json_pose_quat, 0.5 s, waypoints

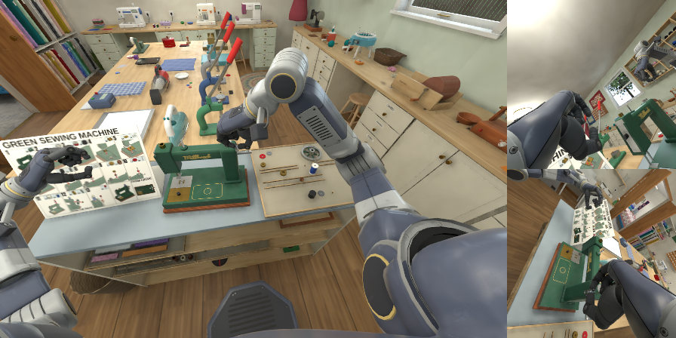R 466 -38 298, 15 -8 -99, 42 91 -1, 0, tips 18 35 106, 19 55 108, 7 44 65, -10 42 57, -22 41 52. L 515 364 273, 46 -79 -41, -23 34 -91, 12, tips 17 -28 106, 17 -66 108, 6 -43 74, -10 -40 66, -21 -39 59. Base. Head -11 50. Camera 110 -14 624, 63 -13 -77, -20 -98 0
{"right": {"position": [0.466, -0.038, 0.298], "rotation": [0.082, 0.214, 0.973, -0.021], "gripper": 0.000, "thumb": [0.018, 0.035, 0.106], "index": [0.019, 0.055, 0.108], "middle": [0.007, 0.044, 0.065], "ring": [-0.010, 0.042, 0.057], "little": [-0.022, 0.041, 0.052]}, "left": {"position": [0.515, 0.364, 0.273], "rotation": [0.136, -0.229, 0.807, -0.527], "gripper": 0.012, "thumb": [0.017, -0.028, 0.106], "index": [0.017, -0.066, 0.108], "middle": [0.006, -0.043, 0.074], "ring": [-0.010, -0.040, 0.066], "little": [-0.021, -0.039, 0.059]}, "base": [0.000, 0.000, 0.000], "head": [-0.200, 0.869]}

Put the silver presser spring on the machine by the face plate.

{"right": {"position": [0.534, 0.138, 0.307], "rotation": [0.087, 0.144, 0.986, -0.014], "thumb": [0.019, 0.039, 0.105], "index": [0.020, 0.051, 0.106], "little": [-0.021, 0.041, 0.052]}, "left": {"position": [0.515, 0.365, 0.273], "middle": [0.006, -0.044, 0.073]}}
